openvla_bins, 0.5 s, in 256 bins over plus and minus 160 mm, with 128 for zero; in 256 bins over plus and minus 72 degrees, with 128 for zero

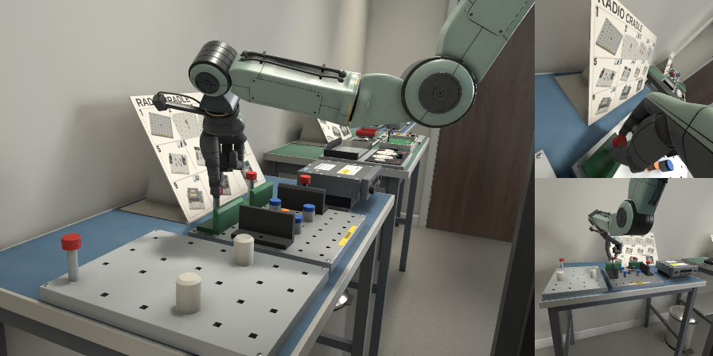R -101 16 880, -2 97 24, 7 -24 97, 10, tips 19 35 149, 22 74 150, 8 54 83, -13 50 74. Base. Camera 1157, 5 -97 -24

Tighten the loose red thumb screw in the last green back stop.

128 128 128 128 128 128 34 118 111 132 133 144 131 128 128 128 128 128 128 128 128 128
